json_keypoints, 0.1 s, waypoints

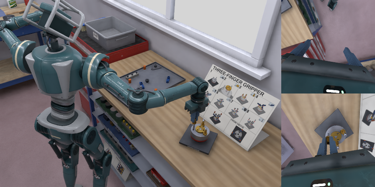R 92 -713 146, 0 0 -100, 80 -60 0, 11. L 331 249 286, 0 0 -100, -42 91 0, 110. Base. Camera -896 -809 1023, 75 29 -60, 36 -93 -1
{"right": {"points": [92.2, -713.6, 265.8, 79.7, -704.3, 145.9, 104.3, -722.6, 145.8]}, "left": {"points": [330.1, 248.7, 406.4, 303.1, 307.6, 286.2, 358.0, 189.7, 286.5]}, "base": [0.0, 0.0, 0.000]}

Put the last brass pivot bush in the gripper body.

{"right": {"points": [91.7, -713.4, 262.8, 84.0, -707.5, 142.8, 100.0, -719.4, 142.9]}, "base": [0.3, 0.2, 0.000]}
